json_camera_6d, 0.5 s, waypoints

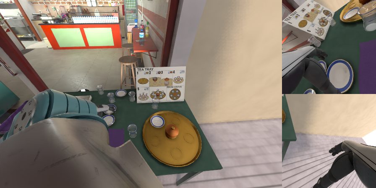R 446 401 245, 0 74 67, 79 -41 46, 96, tips 15 -12 123, 21 106 124, 4 106 125. L -247 164 739, 0 74 67, -70 48 -53, 96, tips 15 20 119, 21 -114 119, 4 -114 121. Base. Head 52 42. Camera 672, 0 -74 -67
{"right": {"position": [0.446, 0.401, 0.245], "rotation": [-0.616, -0.527, 0.585, 0.788, -0.412, 0.458], "gripper": 0.096, "thumb": [0.015, -0.012, 0.123], "index": [0.021, 0.106, 0.124], "middle": [0.004, 0.106, 0.125]}, "left": {"position": [-0.247, 0.164, 0.739], "rotation": [0.716, 0.468, -0.517, -0.698, 0.479, -0.533], "gripper": 0.096, "thumb": [0.015, 0.020, 0.119], "index": [0.021, -0.114, 0.119], "middle": [0.004, -0.114, 0.121]}, "base": [0.000, 0.000, 0.000], "head": [0.908, 0.733]}

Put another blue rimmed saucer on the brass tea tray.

{"right": {"position": [0.446, 0.401, 0.245], "rotation": [-0.616, -0.527, 0.585, 0.788, -0.412, 0.458], "gripper": 0.096, "thumb": [0.015, -0.012, 0.123], "index": [0.021, 0.106, 0.124], "middle": [0.004, 0.106, 0.125]}, "left": {"position": [-0.247, 0.194, 0.768], "rotation": [0.717, 0.468, -0.517, -0.697, 0.479, -0.533], "gripper": 0.096, "thumb": [0.015, 0.020, 0.119], "index": [0.021, -0.114, 0.119], "middle": [0.004, -0.114, 0.120]}, "base": [0.000, 0.000, 0.000], "head": [0.907, 0.733]}
